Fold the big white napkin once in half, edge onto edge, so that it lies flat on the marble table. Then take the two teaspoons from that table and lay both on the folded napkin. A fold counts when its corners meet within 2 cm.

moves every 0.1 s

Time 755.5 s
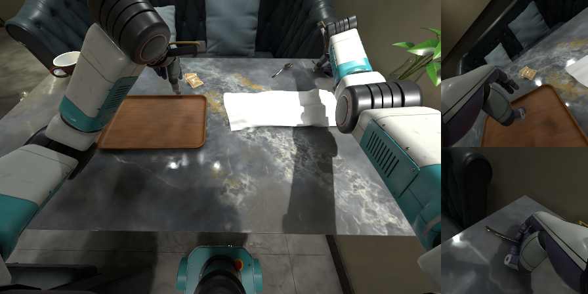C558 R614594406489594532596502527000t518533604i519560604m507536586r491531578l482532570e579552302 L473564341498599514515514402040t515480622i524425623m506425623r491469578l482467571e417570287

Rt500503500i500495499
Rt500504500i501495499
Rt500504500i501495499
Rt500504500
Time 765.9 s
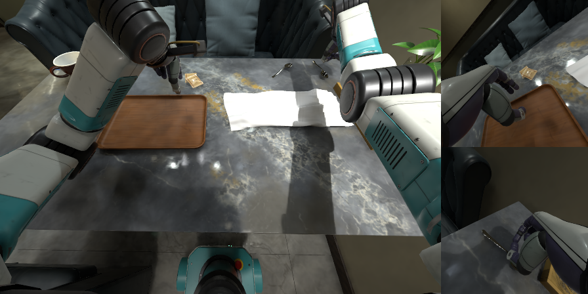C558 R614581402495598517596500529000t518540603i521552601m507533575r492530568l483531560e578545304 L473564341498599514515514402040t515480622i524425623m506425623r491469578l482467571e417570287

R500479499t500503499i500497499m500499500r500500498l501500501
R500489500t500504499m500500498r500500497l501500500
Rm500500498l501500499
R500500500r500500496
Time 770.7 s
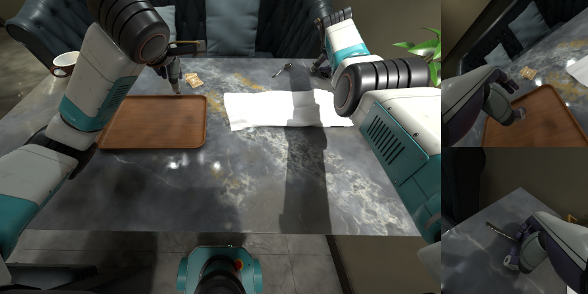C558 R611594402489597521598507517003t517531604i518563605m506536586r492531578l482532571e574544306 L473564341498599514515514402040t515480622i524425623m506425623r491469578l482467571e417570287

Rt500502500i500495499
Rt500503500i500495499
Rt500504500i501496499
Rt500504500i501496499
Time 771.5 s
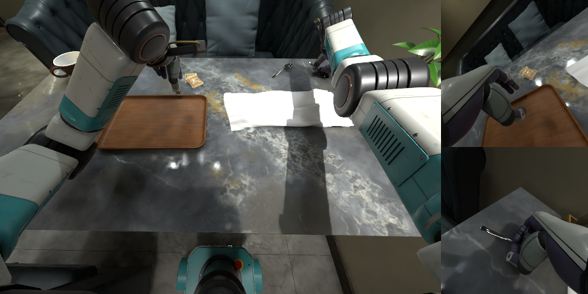C558 R611594402489597521598507517000t517537604i520555603m506536586r492531578l482532571e574544306 L473564341498599514515514402040t515480622i524425623m506425623r491469578l482467571e417570287

R500499499m500498496r500499496l502499496
Rt501504499i501496498m500498496r500499496
R500500500m500498496r500499496l502499496
R499499501t500503499i501496498m500498496r500499496l501499496
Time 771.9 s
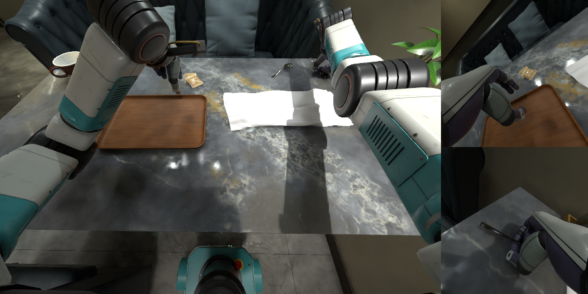C558 R611594402489597521598507517000t518539603i520552602m506534581r492530574l483531566e574544306 L473564341498599514516514402040t515480622i524425623m506425623r491469578l482467571e417570287

Rt500503499m500499496r500499496l501499496
Rt500504499m500499496r500499496l501500497
Rm500499496r500499496
Rm500499496r500500496l500501498
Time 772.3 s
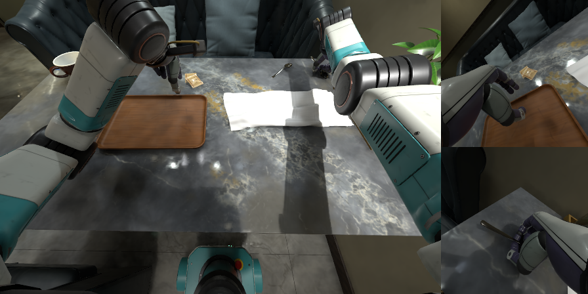C558 R610594403489597521598507517000t518540603i521551602m507532576r492529570l484530561e574543306 L473564342498599514516514402040t515480622i524425623m506425623r491469578l482467571e416570287

Rm500500497
Rr500500497
Rm500501498r500500497
Rl501500500
hold
R502499497r499501498
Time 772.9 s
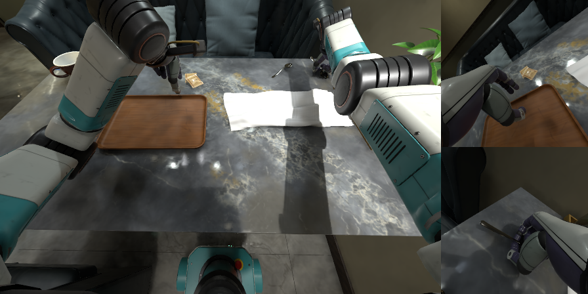C558 R610594403489597521598507517000t518540603i521551602m507533572r492529566l483531559e574543306 L473564342498599514516514402040t515480622i524425623m506425623r491469578l482467571e416570287

hold
hold
hold
Rm500500501l500500501
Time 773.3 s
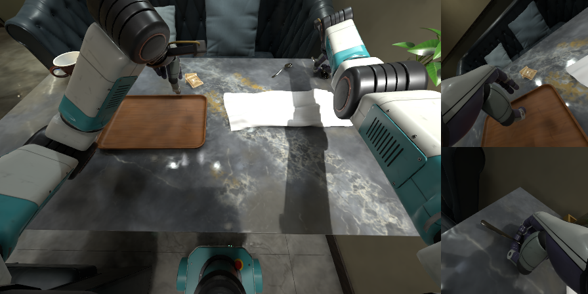C558 R611593402489597521598507517000t518540603i521551602m507533572r492529566l483531559e575545305 L473564341498599514515514402040t515480622i524425623m506425623r491469578l482467571e417570287

Rt500501499i499501500m500500504r500500501l500500502
Rt500496501i499506502m500502508r500502505l500501505
Rt500493502i499510503m500503509r500501506l500501510
Rt500493502i499509502l500501506
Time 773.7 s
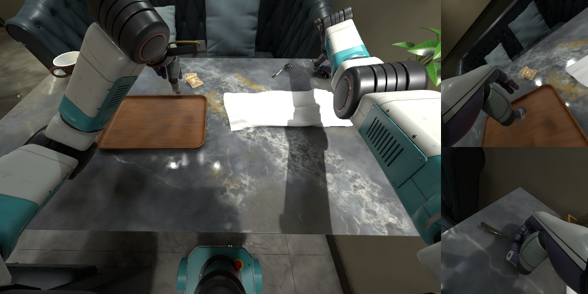C558 R611594402489597521598507517000t518537604i520557604m507535580r492531571l482531563e575545305 L473564341498599514515514402040t515480622i524425623m506425623r491469578l482467571e417570287

Rt500496500r499501503
Ri499502500m500501505r499501503l500501502
hold
Rr500500502l500501502
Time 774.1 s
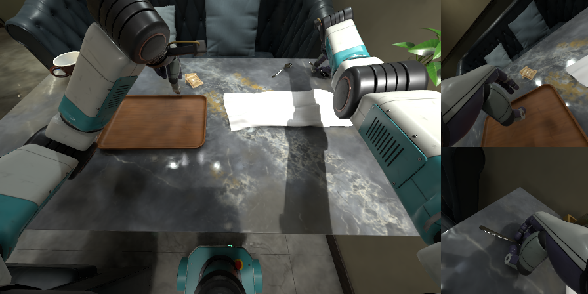C558 R611593402489597521598507517001t518533604i518562604m507536585r491532576l482532567e575545306 L473564341498599514515514402040t515480622i524425623m506425623r491469578l482467571e417570287

R500498499r500500502l500500502
R500497499l500500502
Rr500500501
Rl501500501
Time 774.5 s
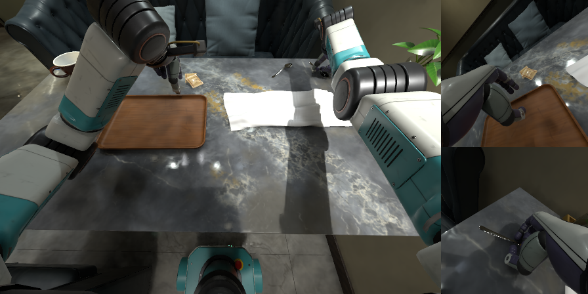C558 R611593402489597521598507517001t518533604i518562604m507536586r491532578l482532570e575545305 L473564341498599514515514402040t515480622i524425623m506425623r491469578l482467571e417570287

Rl501500501
hold
Rl500500501
hold
R500499501
R499499502
hold
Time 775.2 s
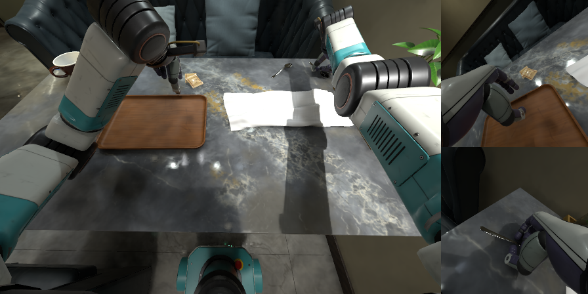C558 R611593402489597521598507517001t518533604i518562604m507536586r491532578l482532570e574544306 L473564341498599514515514402040t515480622i524425623m506425623r491469578l482467571e417570287

hold
hold
L500500500
R501500499500500499500 L501500500
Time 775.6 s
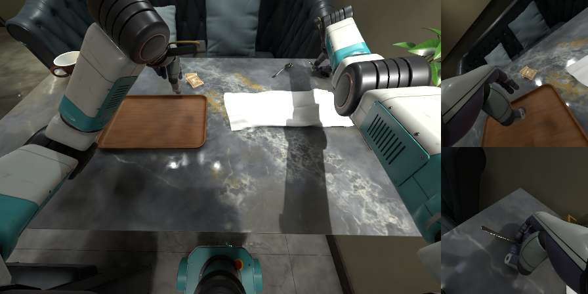C558 R611593402490597521598507517001t518533604i518562604m507536586r491532578l482532570e574543306 L473564341498599514515514402040t515480622i524425623m506425623r491469578l482467571e417570287

R501500499501500496500
R500501500501500494500
hold
hold
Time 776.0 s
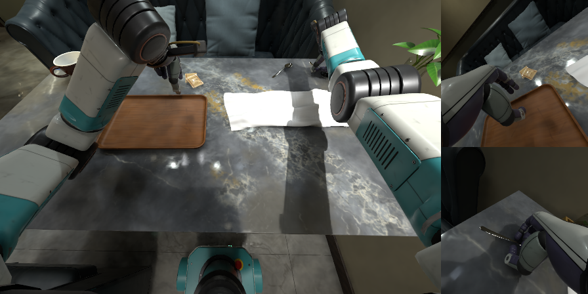C558 R611593402495597522599501517001t518533604i518562604m507536586r491532578l482532570e574547305 L473564341498599514515514402040t515480622i524425623m506425623r491469578l482467571e417570287

R499499499
Rt500503500i501497500
Rt500505500i501495499 L499500500
hold
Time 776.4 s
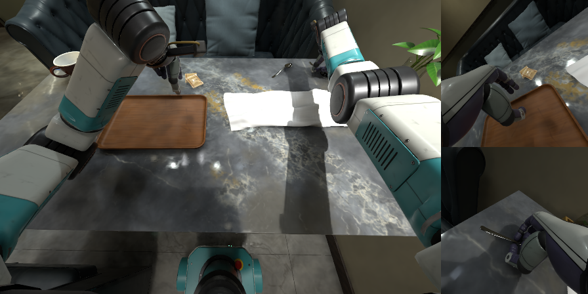C558 R611593402495597522598501517000t518537604i519559604m507536586r491532578l482532570e574547305 L473564341498599514515514402040t515480622i524425623m506425623r491469578l482467571e416570287

Ri500495499
Rt500502500i500496499
Ri501496499
Rt500499498i500499499
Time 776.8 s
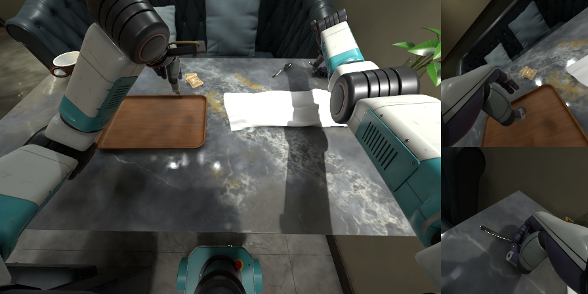C558 R611593402495597522598501517000t518538605i520555603m507536586r491532578l482532570e574547305 L473564341498599514515514402040t515480622i524425623m506425623r491469578l482467571e416570287

Rt500502497i500497498m500498496r500499496l501500497
Rl502499496
Rt501504498i501497498m500498496r500499496
Ri501496498m500498496r500499496l502499496
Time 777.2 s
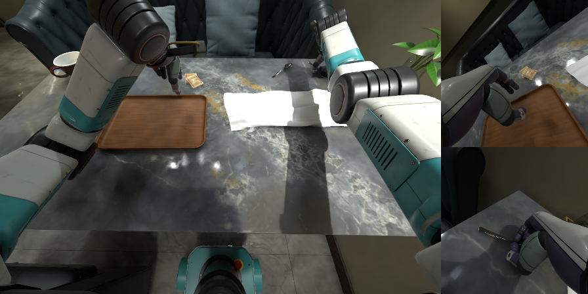C558 R611593402495597522598501517000t518538603i520555603m507534582r491531575l483531566e574547305 L473564341498599514515514402040t515480622i524425623m506425623r491469578l482467571e416570287

R500499500m500498496r500499496l501499496
Rt500503499m500499496r500499496
Rm500499496r500499496l501500497
R500499499m500499496r500499496
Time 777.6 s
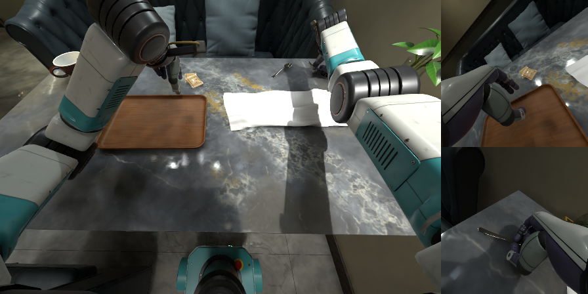C558 R611593402495597522598501517000t518538603i520555603m507533577r492529570l484530561e574547305 L473564342498599514515514402040t515480622i524425623m506425623r491469578l482467571e416570287

R500498500
R500495500m500500497r500500496l500501499 L500499500
R499490501 L500499500
R499487501
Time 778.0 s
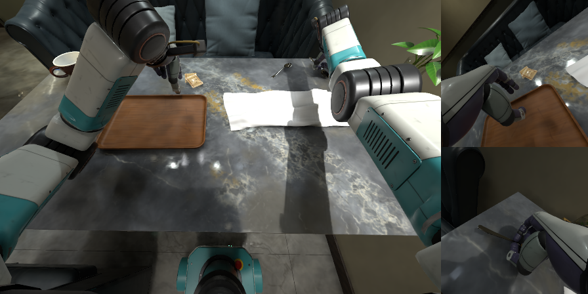C558 R610591403495597522598501517000t518538604i520555603m507532574r492529568l483531559e574546305 L473564342498599514516514402040t515480622i524425623m506425623r491469578l482467571e417570287

R499483500
R500478499m500500499r500500497
R501474497
R499471496
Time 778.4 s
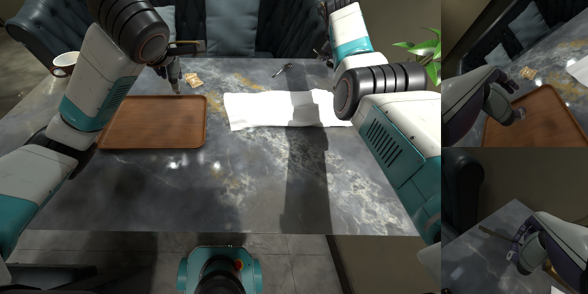C558 R610581402495597522598501517000t518538604i520555603m507532573r492529566l483531559e575545305 L473564342498599514516514402040t515480622i524425623m506425623r491469578l482467571e417570287

R498477496
R499488498
R500497499
hold
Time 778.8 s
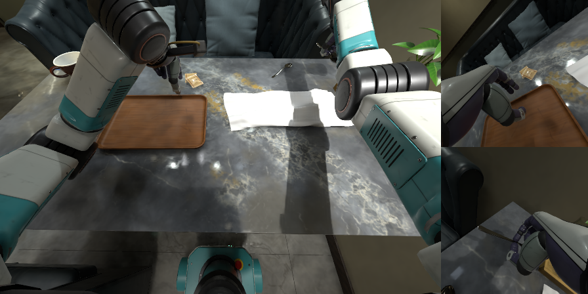C558 R610576401495597522598501517000t518538604i520555603m507532573r492529566l483531559e575545305 L473564341498599514515514402040t515480622i524425623m506425623r491469578l482467571e417570287

hold
Re506498498
Re511496498
Re512495498
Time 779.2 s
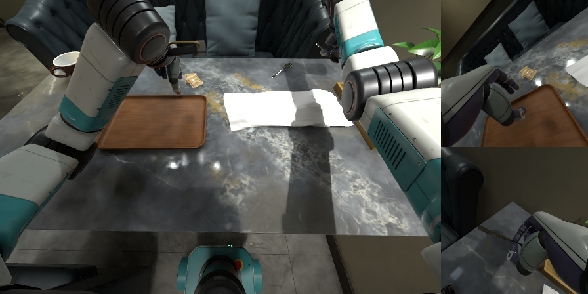C558 R610576401495597522599501517000t518538604i520555603m507532573r492529566l483531559e578544305 L473564341498599514515514402040t515480622i524425623m506425623r491469578l482467571e417570287

Re511494498
R500498500e510492498
Re510492498
Re509492498
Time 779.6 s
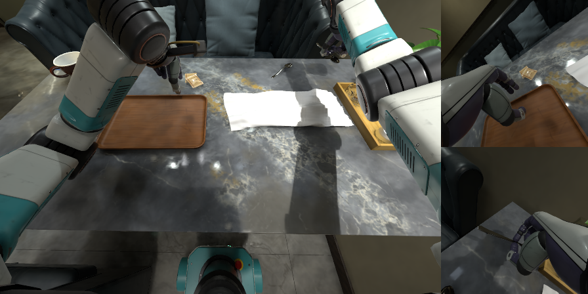C558 R610576401495597522599501517000t518538604i520555603m507532573r492529566l483531559e582541304 L473564341498599514515514402040t515480622i524425623m506425623r491469578l482467571e417570287

Re509492498
Re508491498
Re508490498
Re507489498
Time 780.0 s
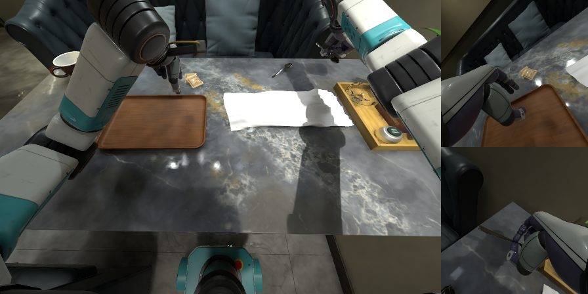C558 R610576401495597522598501517000t518538604i520555603m507532573r492529566l483531559e586537303 L473564342498599514515514402040t515480622i524425623m506425623r491469578l482467571e417570287

R500499499e507490499
Re506489499
Re505489499
hold
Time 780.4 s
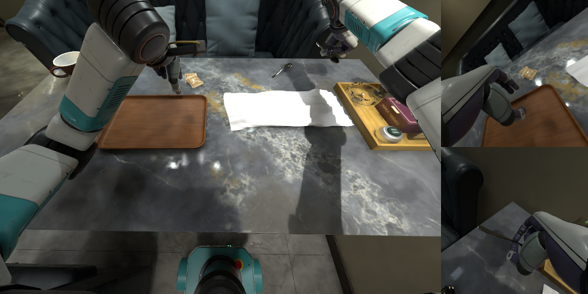C558 R610576401495597522598501517000t518538604i520555603m507532573r492529566l483531559e588533303 L473564342498599514515514402040t515480622i524425623m506425623r491469578l482467571e417570287

hold
hold
R497499495500495500500
R494499491500490500500e526503486
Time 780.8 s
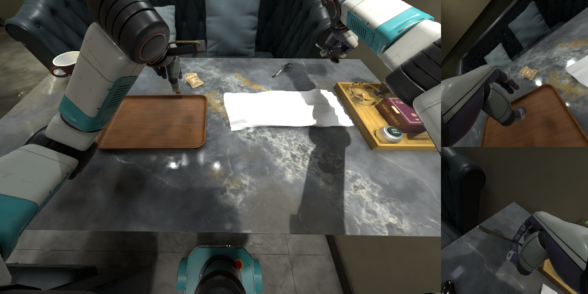C558 R609576400494597522597501522000t518538604i520555603m507532573r492529566l483531559e591533302 L473564341498599514515514402040t515480622i524425623m506425623r491469578l482467571e417570287

R492499486499486499500
R488499483499484499500
R485499480499483500500
R484498478499482500500
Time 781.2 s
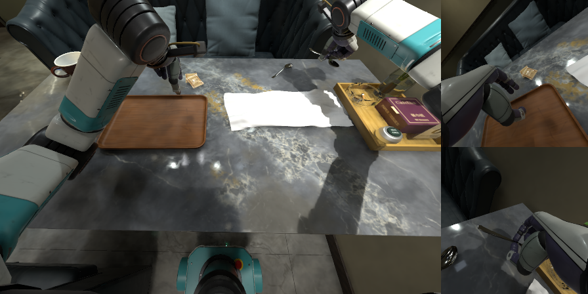C558 R603576393491598519589500545000t518538604i520555603m507532573r492529566l483531559e605536293 L473564342498599514515514402040t515480622i524425623m506425623r491469578l482467571e416571287

R484498478499482500500t501503498 L500499500
R485498477499483500500 L500499500
R485498477499483499500
R484499478499482499500
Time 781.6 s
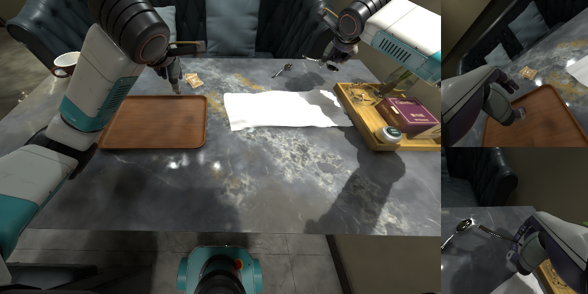C558 R596576382488598515574499567000t518538603i520555603m507532573r492529566l483531559e615537283 L473564342498599514515514402040t515480622i524425623m506425623r491469578l482467571e416571287

R483498478499482500500e517496482 L500500500
R483498478499483500500
R483498478499483500500 L500499499
R483498478499482500500
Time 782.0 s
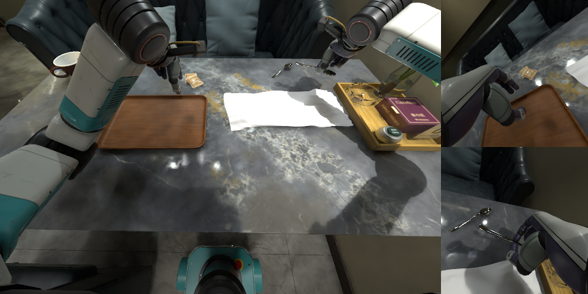C558 R589575373486598510554499584000t518538603i520555603m507532573r492529566l483531559e622536275 L473564342498599514515514402040t515480622i524425623m506425623r491469578l482467571e417570287

R483499478499482499500
R484501478499483499500
R485505479499483500500
R486510481499482500500
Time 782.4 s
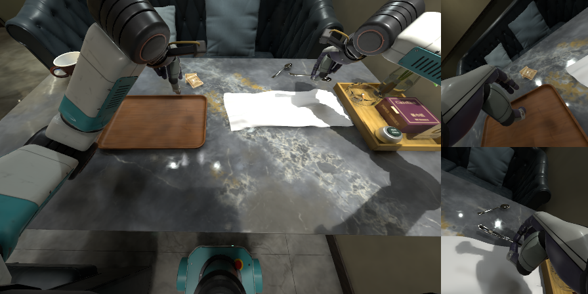C558 R582577363485599505530499595000t518538603i520555603m507532573r492529566l483531559e627536268 L473564342498599514515514402040t515480622i524425623m506425623r491469578l482467571e417570287

R489517485499482499500
R492522490499483499500
R496523495499486500500
R499521498499489500500
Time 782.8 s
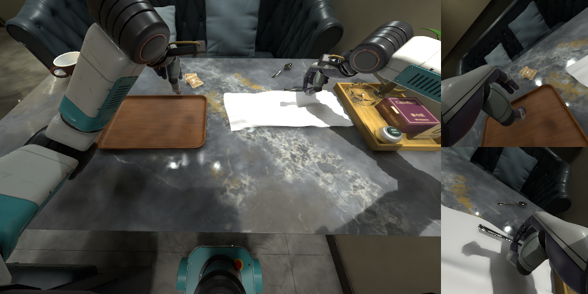C558 R579587359486599500507500600000t518538603i520555603m507532573r492529566l483531559e628538264 L473564342498599514515514402040t515480622i524425623m506425623r491469578l482467571e417570287

R500518499
R500514500500498500500
R499509500e500499501
R499504500
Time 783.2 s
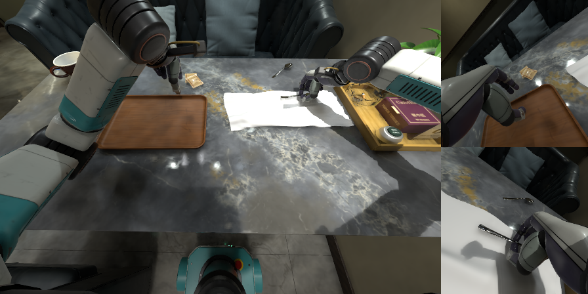C558 R579592359486599500503501600000t518538603i520555603m507532573r492529566l483531559e628539264 L473564341498599513515514402040t515480622i524425623m506425623r491469578l482467571e417570287

R500500499 L500499499
hold
R500500500 L500500500
R499499501 L499500500
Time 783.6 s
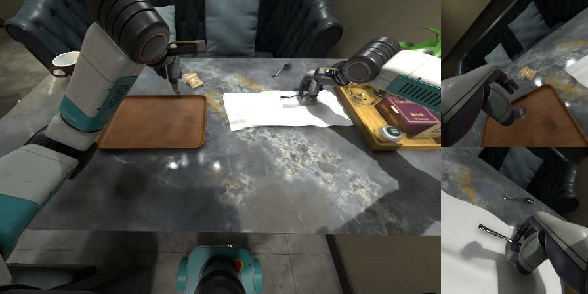C558 R579592359486599500503501600000t518538603i520555603m507532573r492529566l483531559e628538264 L473564341498599514516514402040t515480622i524425623m506425623r491469578l482467571e417570287

hold
Rt501502499i500497498
Rt500501500i500499500r500500499l501500500
Rt500499500i500501500r500499500l499500500
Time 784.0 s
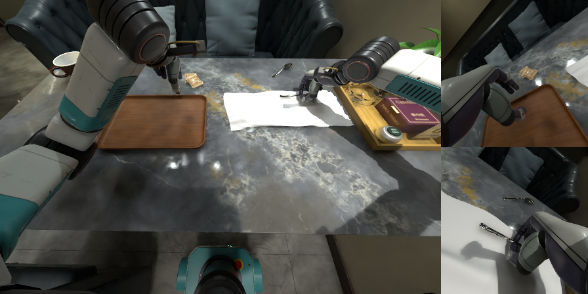C558 R578592359486599500503501600000t518538604i519555603m507532573r492529566l483531558e628538264 L473564342498599514516514402040t515480622i524425623m506425623r491469578l482467571e417570287

R501500499r499500500l500500501
Ri500501500r500501500l500500501
Rt500499500i500501500r500501500l501500500
Rt500496500i500503501
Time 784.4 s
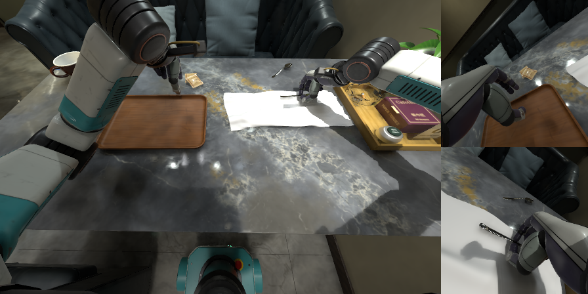C558 R579592359486599500503501600000t518537604i520557603m507532573r492529567l483531559e628538264 L473564341498599514516514402040t515480622i524425623m506425623r491469578l482467571e417570287

Rt500493500i499507501m500501503r500500503l500500502
Rt500495500i499506501m500502508r500500505l499501505
Rt499499500m500502510r500500506l500501508
R500498499m499502508r499502507l500501507
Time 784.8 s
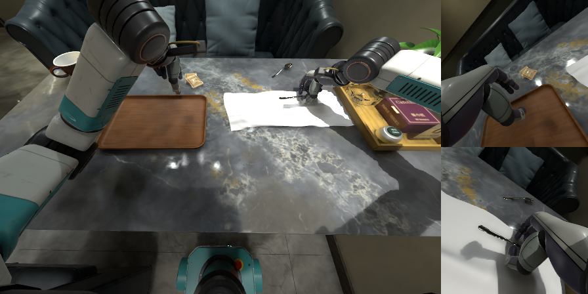C558 R579592359486599500503501600002t518532604i519563605m507534581r492530573l482532565e628538264 L473564341498599514515514402040t515480622i524425623m506425623r491469578l482467571e417570287

R500495499m500501503r499501503l500501504
R500490500t500498500i499502500m500501503r500501503l500501502
R500482501t500494501i499505500m500501503r500501502l500501502
R499475503
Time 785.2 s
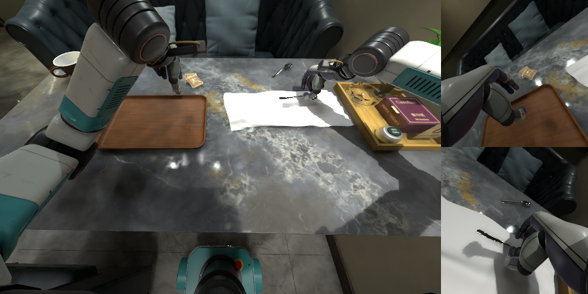C558 R579586359486599500503501600008t517528604i518567605m507536586r491531577l482533568e628537264 L473564341498599514515514402040t515480622i524425623m506425623r491469578l482467571e417570287

R498469509500496499500t500497500l500500503
R497466519501491497500
R495473532502487495500l500500501
R493481542502485495500l500500501
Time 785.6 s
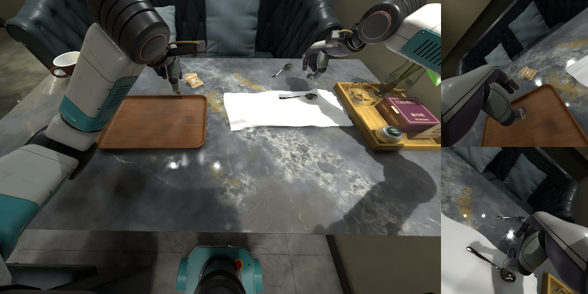C558 R577574370491600500488499599010t518527604i518568605m506536586r491532578l482532570e625535272 L473564341498599514515514402040t515480622i524425623m506425623r491469578l482467571e417570288

R492488547502484495500
R493492549503484494500
R493494549503484494500e462494539
R493497548503484494500e456493539
